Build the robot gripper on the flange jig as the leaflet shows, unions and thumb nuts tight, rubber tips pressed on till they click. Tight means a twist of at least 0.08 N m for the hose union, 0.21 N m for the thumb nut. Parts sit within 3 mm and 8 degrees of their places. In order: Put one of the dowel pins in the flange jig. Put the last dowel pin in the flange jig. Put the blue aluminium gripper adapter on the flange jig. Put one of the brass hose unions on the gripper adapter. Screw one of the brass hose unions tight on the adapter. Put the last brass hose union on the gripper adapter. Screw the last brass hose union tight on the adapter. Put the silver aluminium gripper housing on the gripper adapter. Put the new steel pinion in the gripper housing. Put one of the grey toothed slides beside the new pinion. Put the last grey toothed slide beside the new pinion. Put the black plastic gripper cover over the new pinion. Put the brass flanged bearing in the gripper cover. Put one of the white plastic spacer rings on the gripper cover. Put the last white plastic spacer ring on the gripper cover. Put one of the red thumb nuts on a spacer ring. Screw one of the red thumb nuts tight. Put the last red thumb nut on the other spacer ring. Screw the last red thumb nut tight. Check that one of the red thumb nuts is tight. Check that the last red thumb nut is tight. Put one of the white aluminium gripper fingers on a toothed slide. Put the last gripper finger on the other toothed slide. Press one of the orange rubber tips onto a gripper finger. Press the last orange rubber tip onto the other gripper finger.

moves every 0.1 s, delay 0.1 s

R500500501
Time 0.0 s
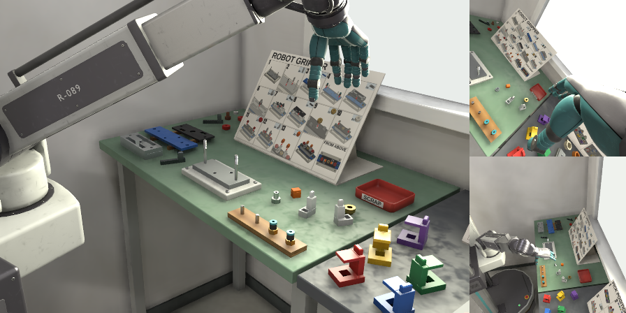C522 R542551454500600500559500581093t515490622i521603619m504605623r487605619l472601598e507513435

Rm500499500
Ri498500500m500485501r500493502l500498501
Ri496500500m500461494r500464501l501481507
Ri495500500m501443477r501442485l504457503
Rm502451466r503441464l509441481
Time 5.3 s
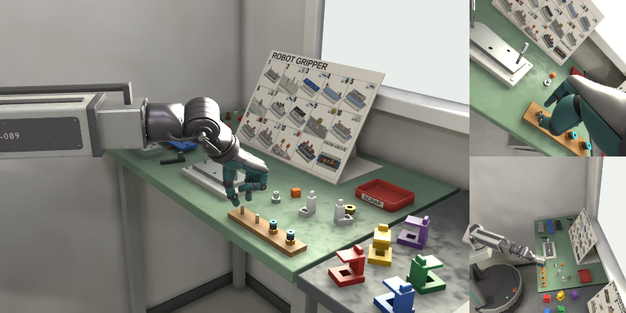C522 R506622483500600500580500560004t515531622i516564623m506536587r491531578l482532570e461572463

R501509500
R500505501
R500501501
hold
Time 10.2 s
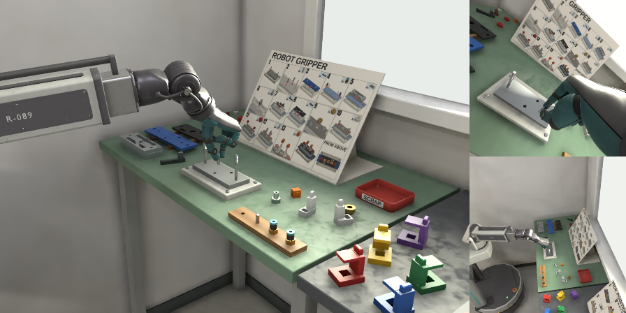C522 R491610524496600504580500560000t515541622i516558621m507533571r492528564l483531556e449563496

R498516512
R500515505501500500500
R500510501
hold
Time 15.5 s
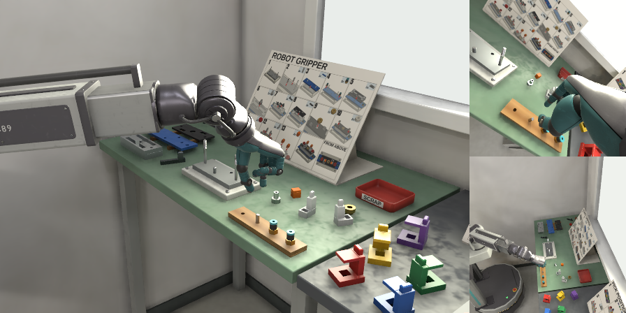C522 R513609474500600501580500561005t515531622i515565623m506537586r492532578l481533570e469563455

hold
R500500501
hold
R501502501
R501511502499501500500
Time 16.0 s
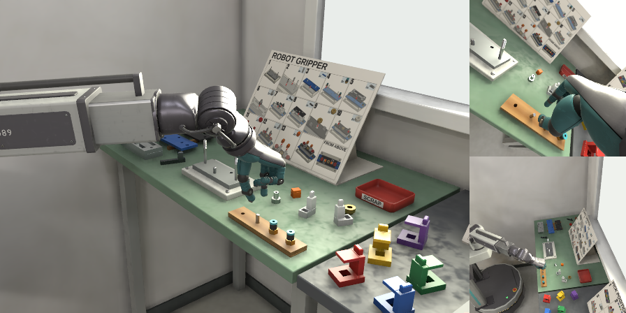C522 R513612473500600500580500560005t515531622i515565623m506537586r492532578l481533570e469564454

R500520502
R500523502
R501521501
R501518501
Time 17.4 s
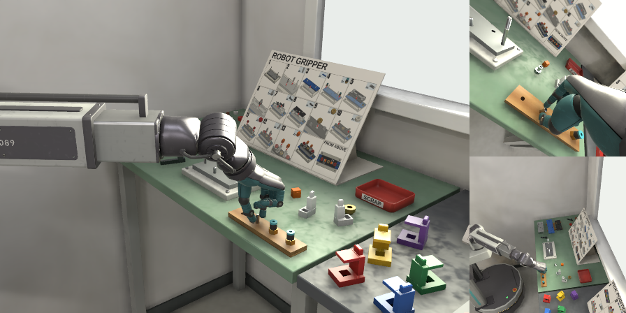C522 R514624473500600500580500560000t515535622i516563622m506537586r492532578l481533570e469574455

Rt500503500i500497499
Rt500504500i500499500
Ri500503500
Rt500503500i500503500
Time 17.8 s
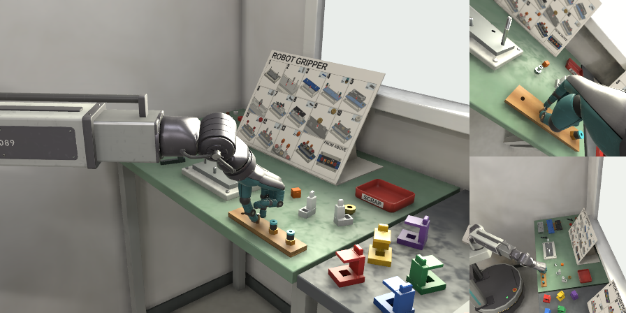C522 R514624473500600500580500560000t515539622i516563622m506537586r492532578l481533570e469574455

Rt500504500i500498500
Ri500499500
Rt500504500i500501500
Rt500500499i500499500m500499500
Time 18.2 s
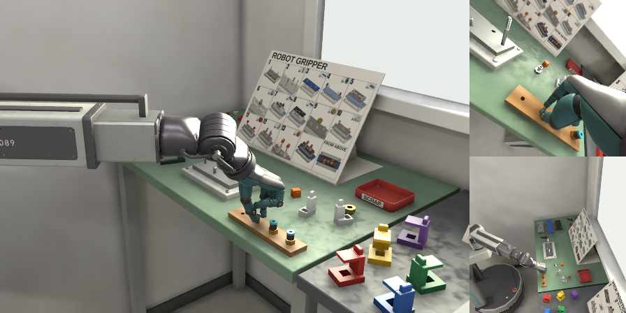C522 R514624473500600500580500560000t515540623i516563622m506537587r492532578l481533570e469574455

Rt500500499
Ri500499500
Rt499500500i500497500
Ri501495499
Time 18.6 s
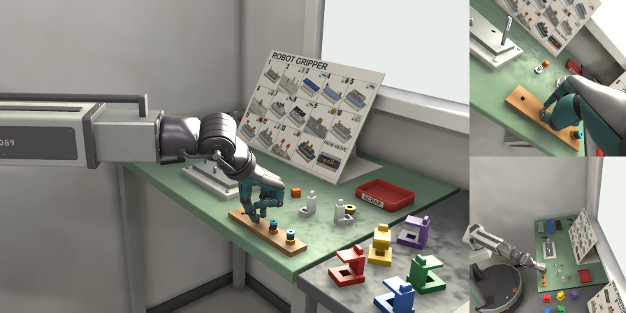C522 R514624473500600500580500560000t515539622i516562622m506537587r492532578l481533570e469574455

hold
Ri500499500
Rt501506497i500498499m500499499r500500499l501500500
Rt501510496i500494499m500498496r500499496l501499497
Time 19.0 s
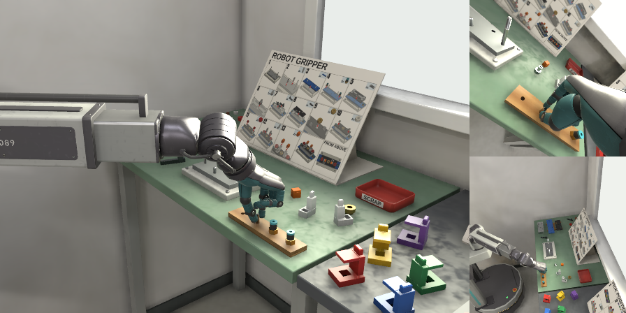C522 R514624473500600500580500560000t515539622i516559622m506536587r492532578l482533570e469574455

Rt501507497i501495499l502499496
Rm500498496r500499496
R500501501i501494499m500498496r500499496l501499496
Rt500507498m500498496r500499496l501499496
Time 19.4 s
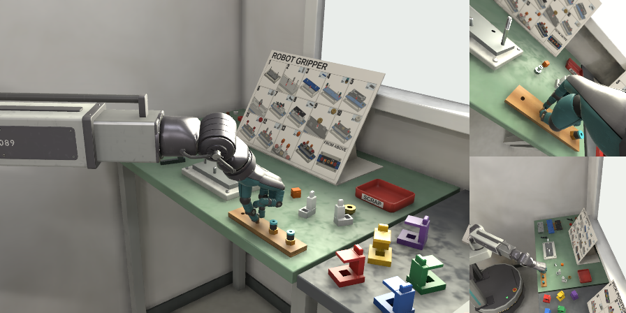C522 R514625473500600500580500560000t515540622i517558622m506535583r492530574l483531565e469574455

Rt500508498m501498496r500499496l501499496
R500500501m501499496r500499496l501500497
Rt501509497m501499496r500499496l501500498
Ri501494499m500499496r500499496l501501498
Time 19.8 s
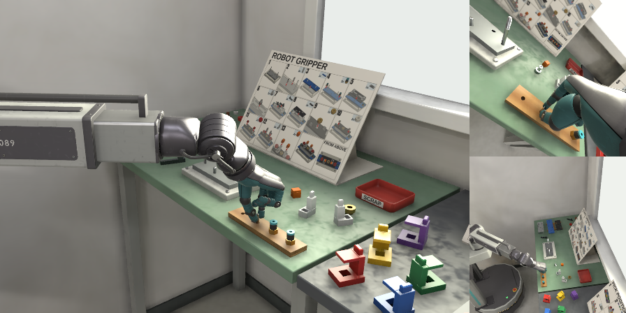C522 R514625473500600500580500560000t515540622i517558621m507534580r492529569l483531561e469574455

Rm500499496r500500496
R500497501t501510496m500499496l500500499
R499492501i501493498m500499496r500500497l500500499
R499487501m500499496r500500497l500500499
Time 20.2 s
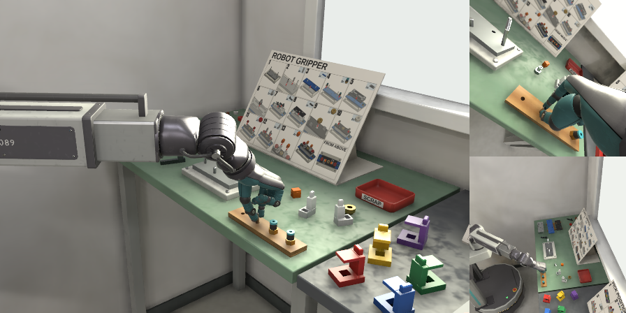C522 R513623473500600500580500560000t515540622i517558622m507533576r492529566l483531558e468573455

R500484501i501492498m500499496r500500497
R501487501m500499496l501500499
Ri501491498m500500496
R501499501t501510496
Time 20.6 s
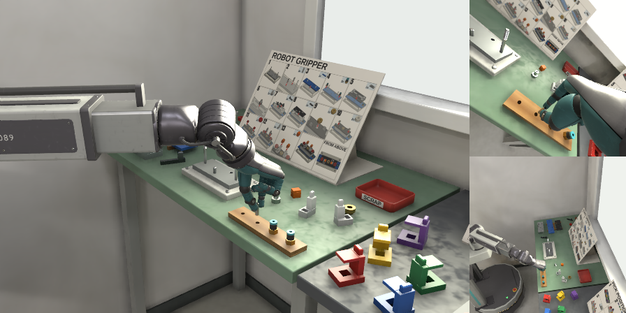C522 R513618474500600500580500560000t515540622i517558621m507533571r492529564l483531557e468569455

hold
R500500501t501511496i501491497
R500494501501499500500
R500483502501498500500i502490497
R499471506500496501500t502511496
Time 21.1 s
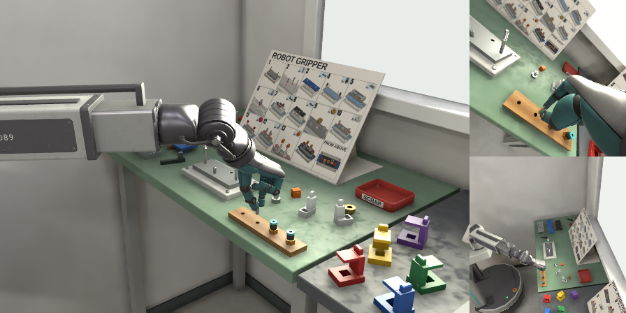C522 R513616474500600500580500560000t515541622i516558621m507533570r492529564l483531557e469566455

R497461513501494501500i502489497
R494459524501492500500t502512495i502488496
R492464537501489500500i502487496
R490475548502487501500t502513495
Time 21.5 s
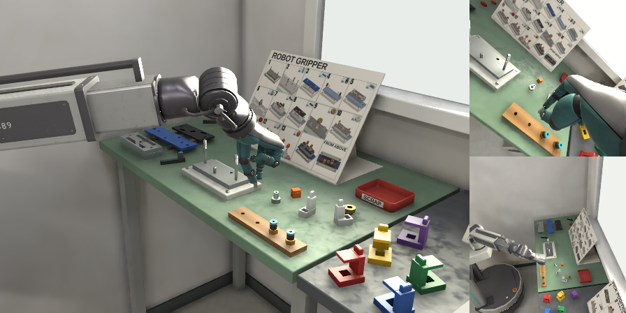C522 R511598483500600501571499570000t515541622i517558621m507533570r493529564l483531557e469553461

R490486556502486502500i501488496
R489495560502486502500
R487501560502486502500
R486507557503486501500
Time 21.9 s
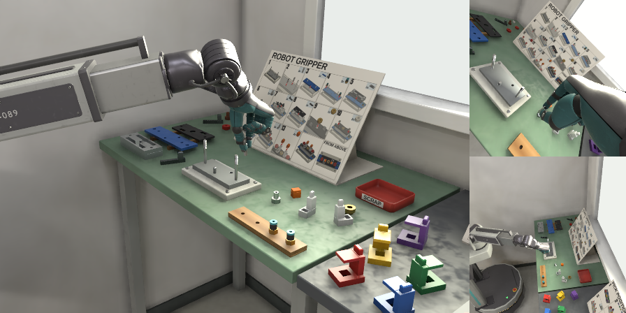C522 R507595505497600503558499582000t515541622i516558621m507533570r493529564l483531557e471550478

R487514552503487501500
R489523543502489502500
R492531533501491502500
R495534522501493501500
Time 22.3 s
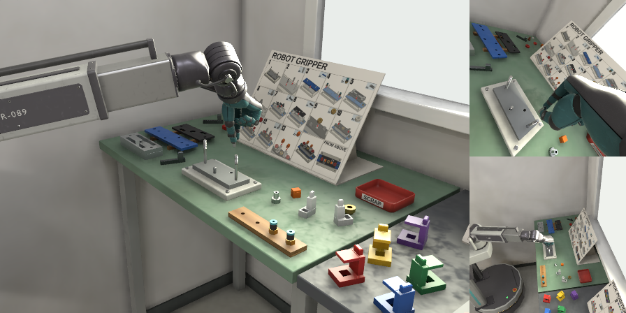C522 R501602525495600504542498591000t515541622i516558621m507533570r492529564l483531557e472557491

R498532512501495500500
R499528506501497500500
R500522502
R500516500
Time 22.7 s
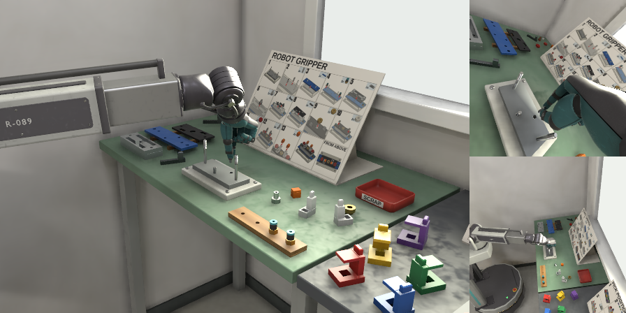C522 R500615530494600505536498593000t515541622i516558621m507533570r492529564l483531557e473568493

hold
hold
R501500501
hold
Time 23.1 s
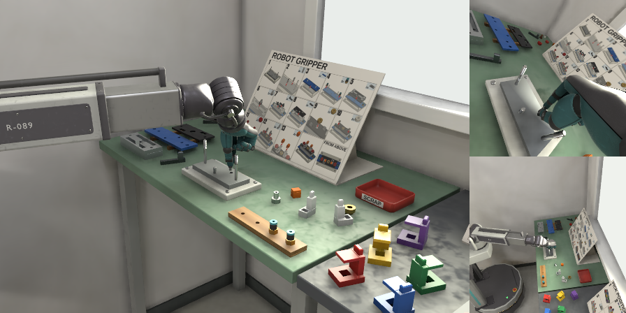C522 R501617530494600505536497593000t515541622i516558621m507533570r492529564l483531557e473569493

hold
R501501499498499501500
R502501498497499501500
R502502499
R500503500
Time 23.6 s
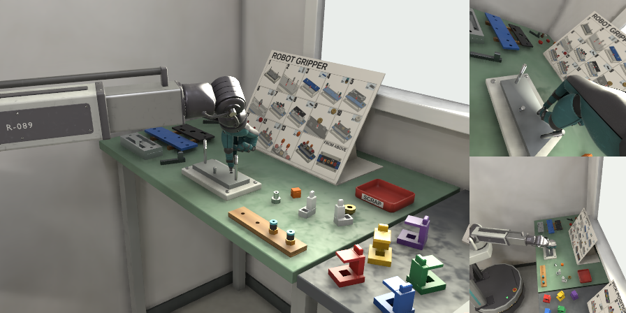C522 R501618529493600503535500594000t515541622i516558621m507533570r492529564l483531557e474569494

R500503500
R500503500
hold
R501502501
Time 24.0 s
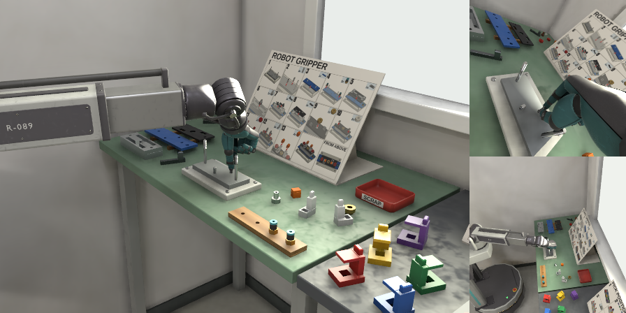C522 R501619529493600503535500594000t515541622i516558621m507533570r493529564l483531557e474570493

Rt502511495i502490497
Rt501507498i501494499
Rt501505498i500496499m500500502l500500502
Ri500495499m500500503r499501501l500500503
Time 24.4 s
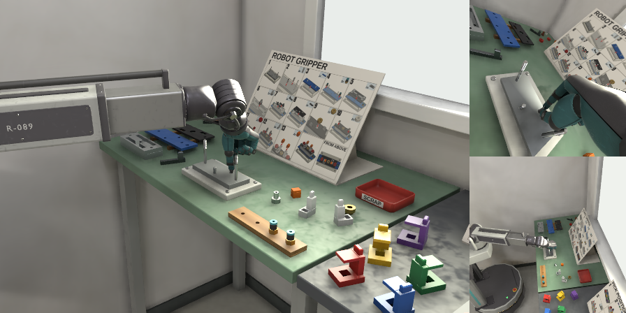C522 R501619529493600503535500594000t515541622i517559622m507533570r492529564l483531557e474570493

R500501500i501494499m500500503l501500504
R500504501t501506498m500500502l501500503
R500507501t501507497
R500505501
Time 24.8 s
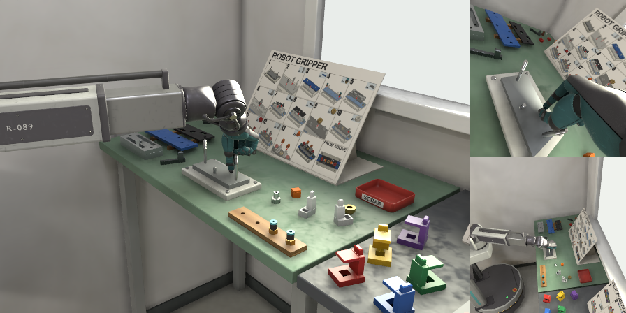C522 R501621529493600503535500594000t515540622i517558621m507533573r492529567l483531559e474572494

Rt501508497l501500501
Ri501494498m500500499r500500498l501500500
hold
Rt501506498i501495499
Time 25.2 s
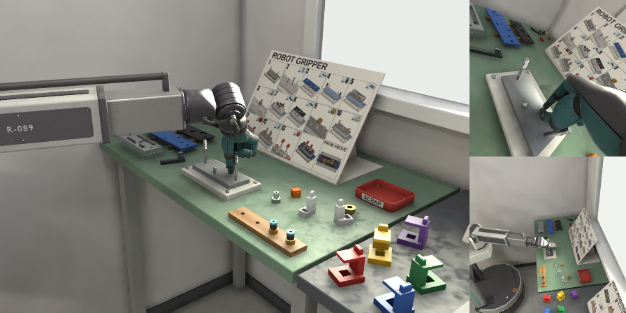C522 R501621529493600503535500594000t516540622i517558622m507533573r492529566l483531559e474572494

Rt500502500i500498500r500500499l500500501
Rt500499500i500499500m500500501r500500501
Rt500499500i499500500
Rt500499499i500501500
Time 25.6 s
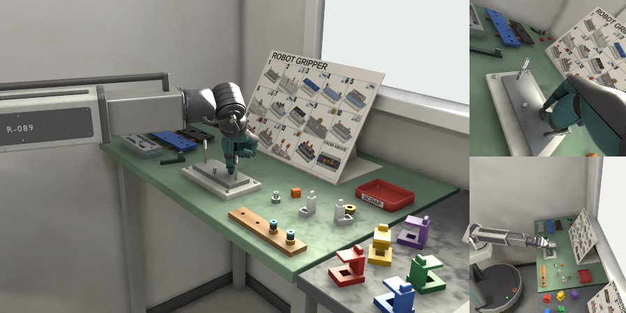C522 R501621529493600503535500594000t515539622i517559622m507533573r492529567l483531559e474572494

hold
Rt500497500i500503501r500500499
Rt500493500i499506501m500501504r499500503l500500502
Rt500493500m500502508r499501505l500500505
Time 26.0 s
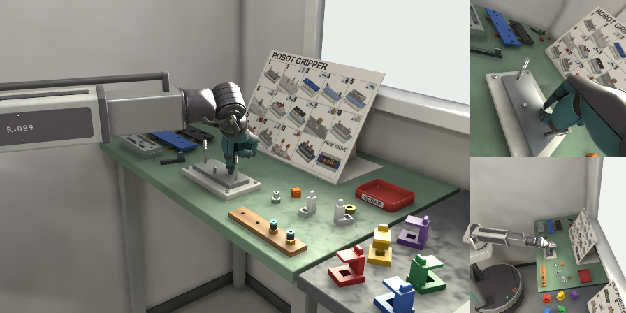C522 R501621529493600503535500594000t515537622i516562622m507533574r492529567l483531560e474572494

Ri499502500m500502510r499502505l500500506
Rm500502507r500502505l501500505
Rm500501505r500501503l501500504
R500499500m500501503r500500502l500501502
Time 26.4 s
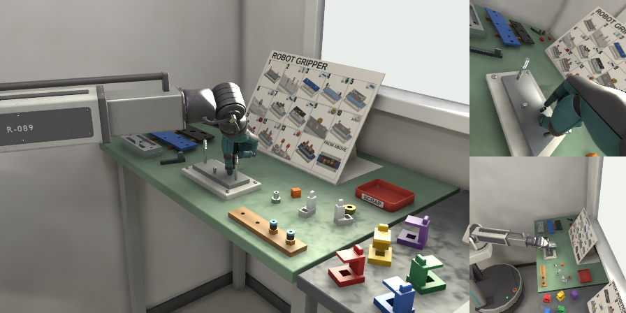C522 R501621529493600503535500594004t515531622i515565622m507535585r492531575l483530566e474572494

R500493501r500500502l500501502
R500487501r500500502l500501502
R500483501l500501502
R500483501r500500501l500501502
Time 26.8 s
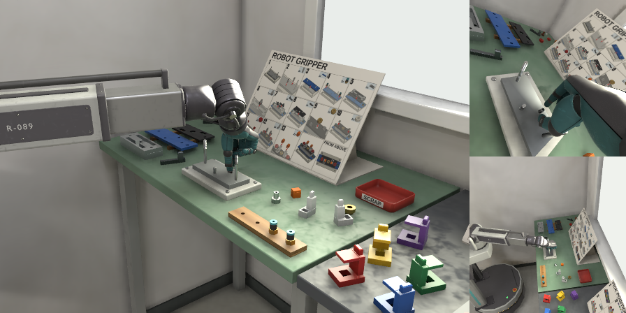C522 R501618529493600503535500594004t515531622i515565622m507536586r492531577l482531568e474568494

R500490501l500501502
hold
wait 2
Rt500495502i500506501m499502505
Rt499483503i502519501m498513520
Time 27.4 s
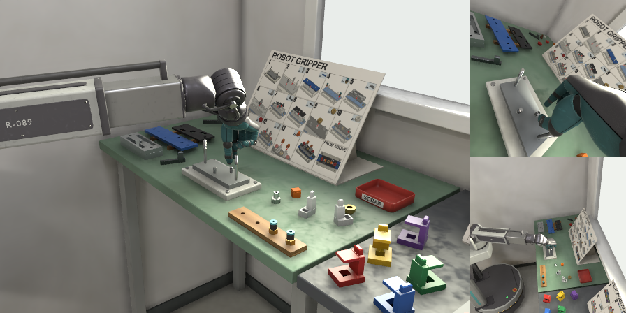C522 R501614529493600503535500594005t515531622i515565622m507536587r492531578l482532570e474566494

Rt500472502i505530499m498536533
Rt501470499i505526497m500556529
Rt501476497i506520496m501548515
Rt500486497m502530502
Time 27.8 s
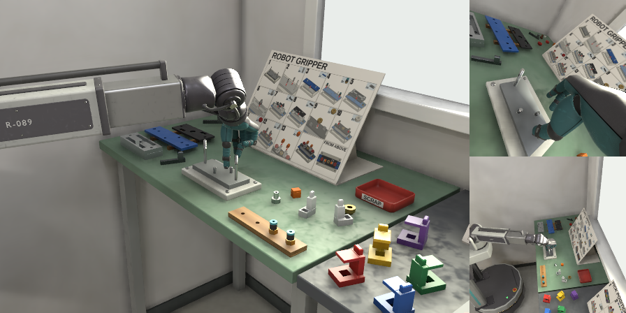C522 R501614529493600503535500594074t515500624i520596621m505582623r492531578l482532570e474566494

Rm501516499
hold
R500498501499501500500t500503500i501498500m500497500
R499489502t500506500i500495501m500490500
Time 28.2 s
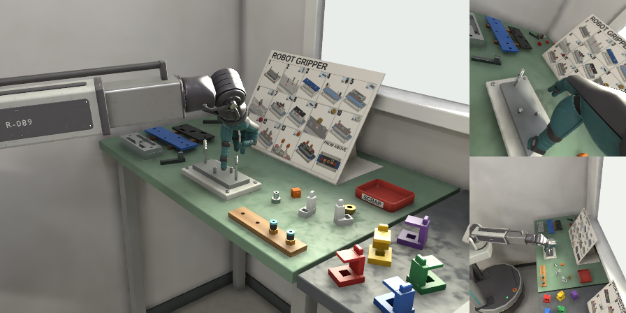C522 R501614529493600503536500593093t515491622i523603619m506604623r492531578l482532570e474565494

R496478506500502500500t500509500i500492502m500488500
R490473516500504500500t500506500i500491503m500495500
R482472527500506499500t500506500i500492502m500496500
R475479538500507499500t500505500
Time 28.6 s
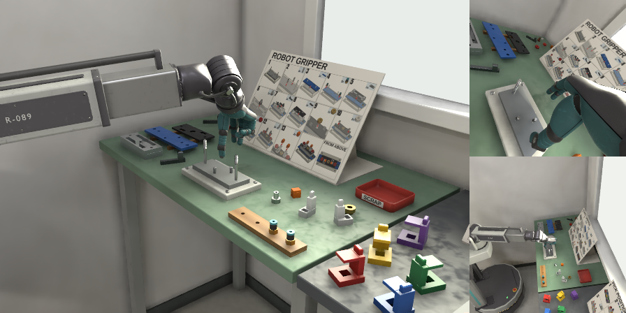C522 R498605533493600502540501592078t515500622i524594622m506593623r492531578l482532570e468556499

R470487546499508499500t500501500m500499500r500500499
R468494550499509499500t500501500m500499500r500500498l501500499
R467498550500510499500t500502500i500498501r499500500l500500501
R468501549500511499500
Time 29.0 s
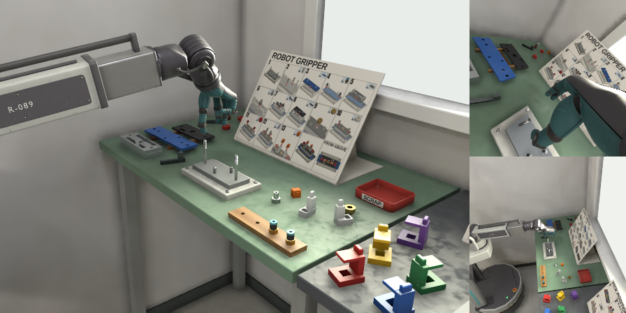C522 R485599553495600502551501586073t515503622i523590622m506591623r492531577l482532569e453553517

R468502550500511498500i501500500
R468502551499511498500i500502500
R467501551499511499500
R467501551500510499500
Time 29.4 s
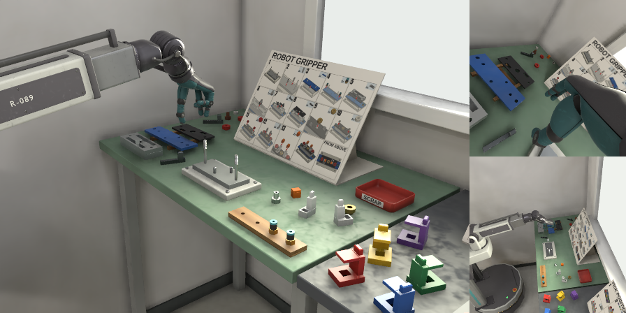C522 R471600575498600501565501576070t515505622i524590623m506591623r491531578l481532571e437554537

R468502550500509499500
R471507545500508499500
R475513538500507499500
R481520529500506500500
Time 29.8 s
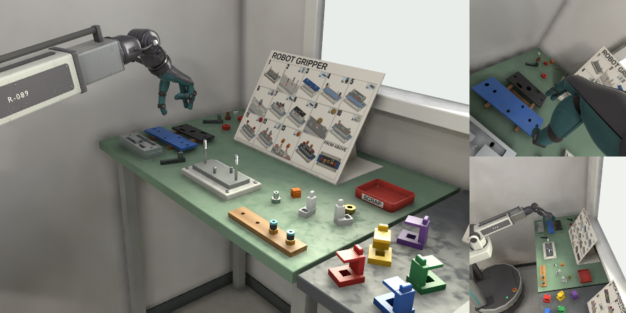C522 R457603597500600500575500566071t515505622i523591623m506591623r491531578l481532571e424556556

R488525520500504500500
R495526511500502500500
R498522504500501500500
R500513501
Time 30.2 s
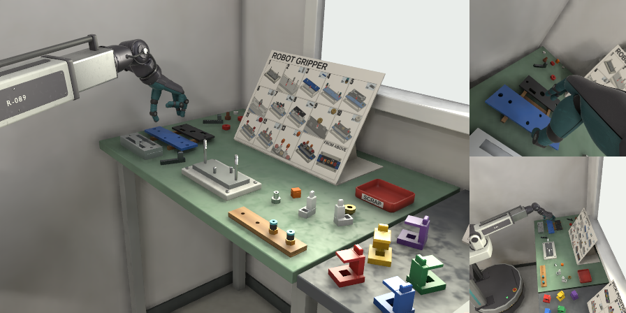C522 R453612603500600500578500562071t515505622i523591623m506591623r491531578l481532571e420565562

R501505500
hold
hold
hold
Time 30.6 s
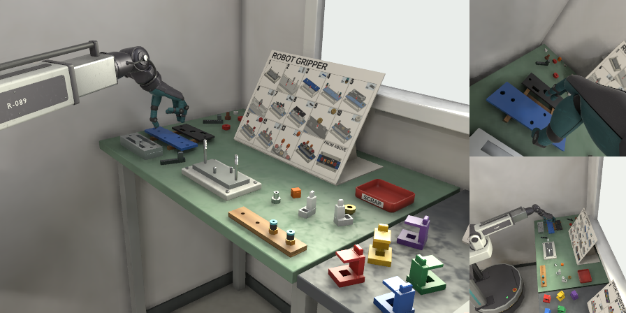C522 R453615603500600500578500562071t515505622i523591623m506591623r491531578l481532571e420566562

hold
R501500499
hold
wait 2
R501511500
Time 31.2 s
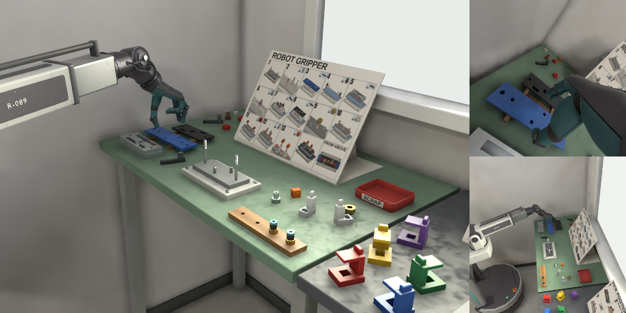C522 R453615602500600500578500562071t515505622i523591623m506591623r491531578l481532571e420566562

R501521500
R500524500
R500522500
R500516500
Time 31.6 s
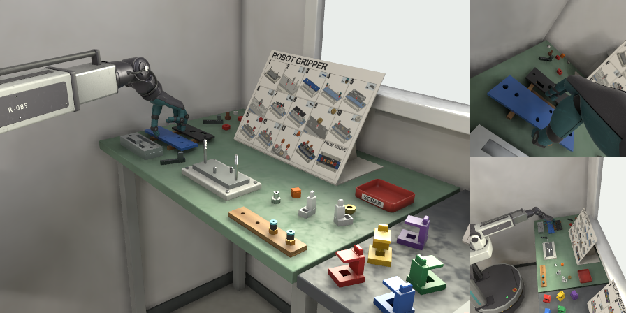C522 R453625602500600500578500562071t515505622i523591623m506591623r491531578l481532571e420573562

R501512500
R501506500
hold
hold
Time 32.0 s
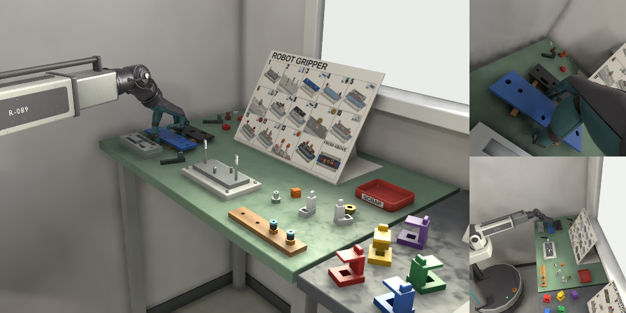C522 R453627602500600500578500562071t515505622i523591623m506591623r491531578l481532571e420576562

Rt500501500i500499500m500498500
Rt500504500i500495500m500495500
Ri500494500
Rt499504500i500493500m500495500
Ri500493500m500495500
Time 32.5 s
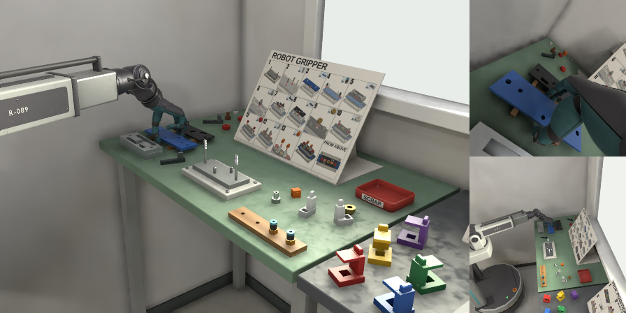C522 R453627602500600500578500562061t515509622i523584623m506586623r491531578l481532571e420576562

Rt500502500i500498500m500495500
Rt500502500m500495500
Rt500503500m500499500
Rt500501500i500498500
Rt501512499i500492500m500493499r501499497l501500499
Rt502524495i499485499m500486497r501499496l502499496
Rt503533491i499481498m500481495
